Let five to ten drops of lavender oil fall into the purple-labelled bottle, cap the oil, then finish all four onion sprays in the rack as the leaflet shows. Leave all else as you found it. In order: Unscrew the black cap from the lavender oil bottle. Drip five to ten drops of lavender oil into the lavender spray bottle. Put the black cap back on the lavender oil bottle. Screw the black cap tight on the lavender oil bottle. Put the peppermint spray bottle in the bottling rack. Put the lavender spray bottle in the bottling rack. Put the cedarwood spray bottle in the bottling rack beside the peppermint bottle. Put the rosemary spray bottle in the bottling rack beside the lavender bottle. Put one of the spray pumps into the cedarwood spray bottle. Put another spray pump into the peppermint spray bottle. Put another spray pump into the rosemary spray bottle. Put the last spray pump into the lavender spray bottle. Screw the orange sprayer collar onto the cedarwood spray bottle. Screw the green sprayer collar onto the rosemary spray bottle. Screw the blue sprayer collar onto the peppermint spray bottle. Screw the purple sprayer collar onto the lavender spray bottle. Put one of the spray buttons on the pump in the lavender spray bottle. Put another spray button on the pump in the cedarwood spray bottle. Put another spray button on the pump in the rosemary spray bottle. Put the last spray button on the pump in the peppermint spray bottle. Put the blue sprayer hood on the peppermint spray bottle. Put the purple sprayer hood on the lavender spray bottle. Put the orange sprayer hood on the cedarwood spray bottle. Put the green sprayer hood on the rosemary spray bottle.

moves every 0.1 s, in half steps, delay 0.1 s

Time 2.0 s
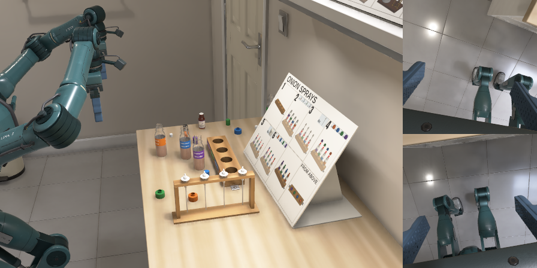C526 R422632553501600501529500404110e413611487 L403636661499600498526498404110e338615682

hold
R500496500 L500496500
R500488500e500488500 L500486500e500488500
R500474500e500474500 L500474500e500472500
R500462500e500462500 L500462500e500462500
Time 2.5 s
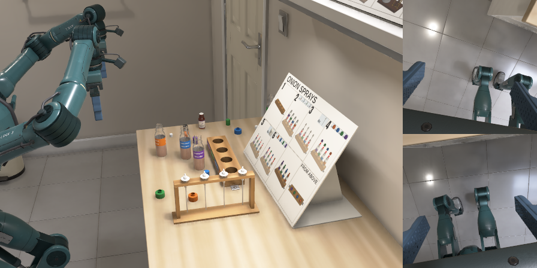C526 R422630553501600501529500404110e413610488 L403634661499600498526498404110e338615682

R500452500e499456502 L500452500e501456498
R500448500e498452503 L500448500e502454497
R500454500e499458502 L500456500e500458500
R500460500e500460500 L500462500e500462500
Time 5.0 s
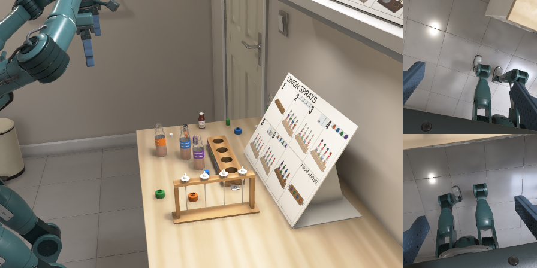C526 R422592552501600501529500404110e413571487 L404595661499600498526498403110e339575682

B541503476
B552503470
B559503466
B563503464
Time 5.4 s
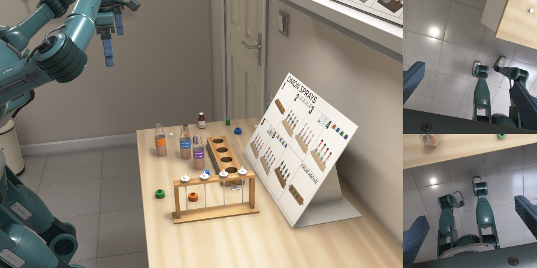C526 R439592551502600501522500402110e423571486 L428596660499600498519498402110e361576686

B563503463
B559503465
B551503470
B541503476
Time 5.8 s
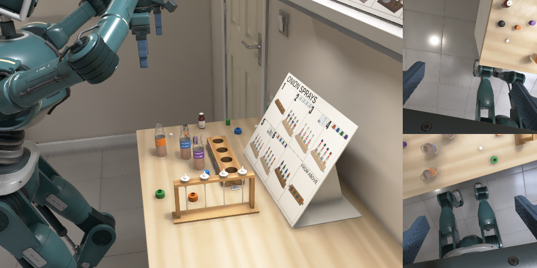C526 R463592545501600501512500401110e440571483 L463596655498600498509498400110e399575688

B528502483
B514501491
hold
hold
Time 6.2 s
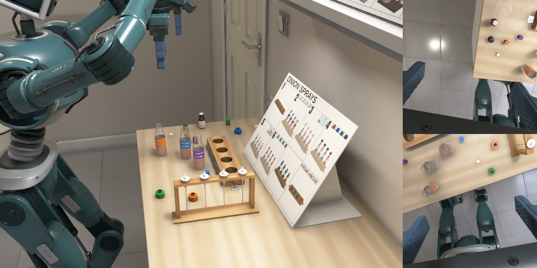C526 R472593543501600501507501400110e449571481 L478596652498600498505498400110e418575687

hold
hold
hold
hold
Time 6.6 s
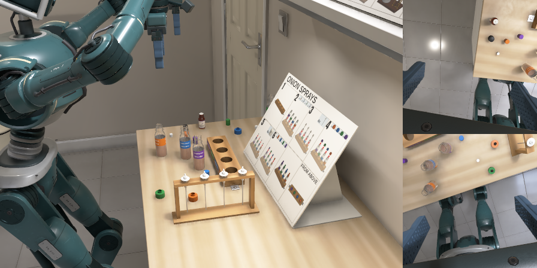C526 R471592543501600501508500400110e448571481 L476596652498600498505498400110e418575687

hold
hold
L501518493500498500460e495500503
L498540486500496500460e489500507
L500566477500494500460e493512509
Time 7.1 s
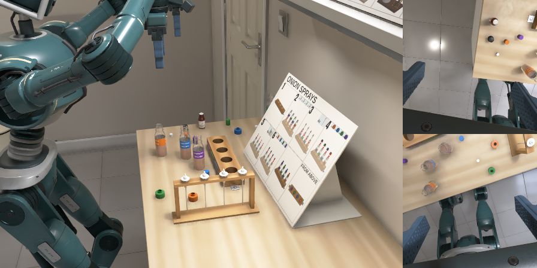C526 R471592543501600501508500400110e448571481 L476598651499600498506498400106e418575688

L504586470500492500460e501524508
L503600467500490500460e507532508
L503604467500488500460e508534506
L503604467500488500466e510532503
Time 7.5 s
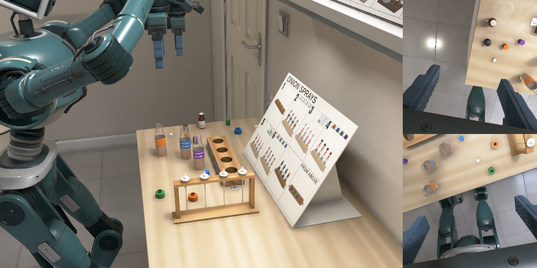C526 R471592543501600501508500400110e448571481 L477616645499600498512499401070e417579689

L503604467500488500500e514530498
L505602465498488499500e518536497
L503602464498486499500
L503602467500486500500
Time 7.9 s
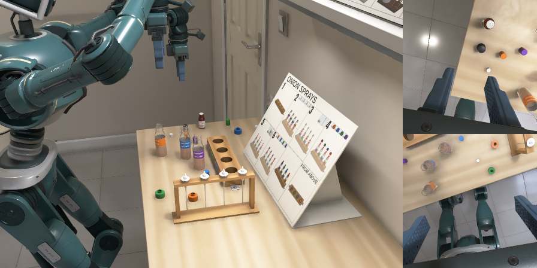C526 R471592543501600501508500400110e448571481 L478638638499600498521498402040e421586689

L505602471500488500500
L505600478500490500500
L503594487498492499500
L499576492
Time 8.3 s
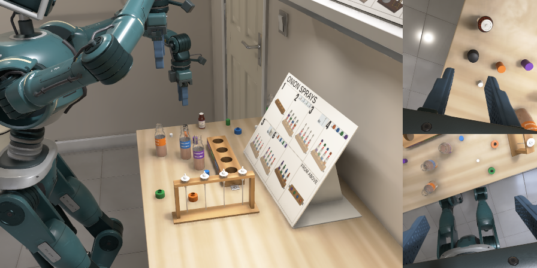C526 R471592543501600501508500400110e448571481 L479659633499600498529499404040e426594687

L499552494
L500526497
hold
hold
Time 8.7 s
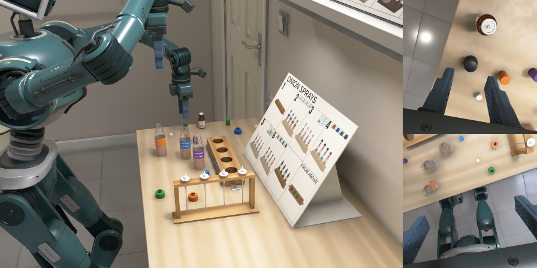C526 R471592543501600501508500400110e448571481 L479669632499600498530498405040e427599686

hold
L500514500
L500530500
L500544500e508512493
L501548498500498500500e509512492
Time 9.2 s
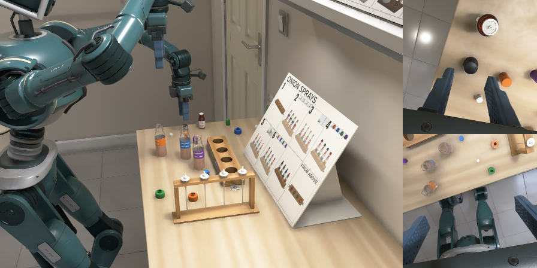C526 R471592543501600501508500400110e448571481 L479672632499600498530498405040e428601685

L501544498
L501536498
L503522500
hold
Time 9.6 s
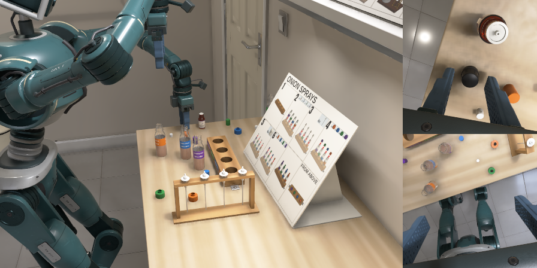C526 R471592543501600501508500400110e448571481 L479681632499600498531498405040e429603684

L500502500
L500502500500500500460
hold
hold
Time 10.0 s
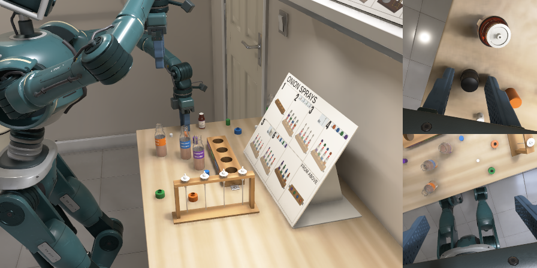C526 R471592543501600501508500400110e448571481 L479682632499600498531498405040e429604684

hold
hold
hold
hold
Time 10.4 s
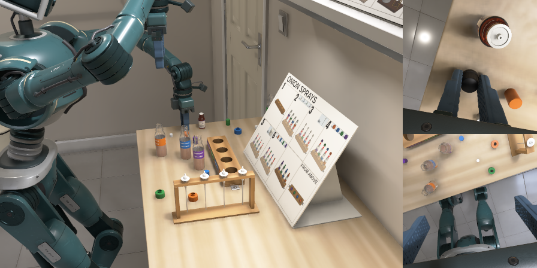C526 R471592543501600501508500400110e448571481 L479682632499600498531498405021e430604684

hold
R504514514503516500460e494486501 L500482500
R512530530507534501460e489476501 L496464502
R515546545512556504460e492480504 L483448509
R519556553516574505460e504498508 L467442519
